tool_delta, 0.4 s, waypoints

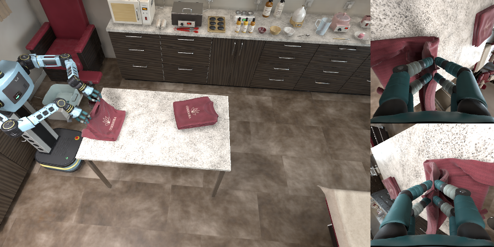R -705 1338 930, 58 81 -8, -80 58 13, 0, tips 18 -5 132, 19 10 131, -19 7 131, -19 -9 132. L -667 1335 1132, 58 81 -7, 80 -58 -13, 0, tips 19 11 129, 19 -6 127, -19 -8 128, -19 9 129. Base. Camera 1540, 1 83 56, 100 -1 0

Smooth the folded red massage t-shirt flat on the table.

R500553510513500500500t500524485i500466478m500468478r500533477 L500443507487500500499t500483491i500522487m500524485r500474484 B500500500
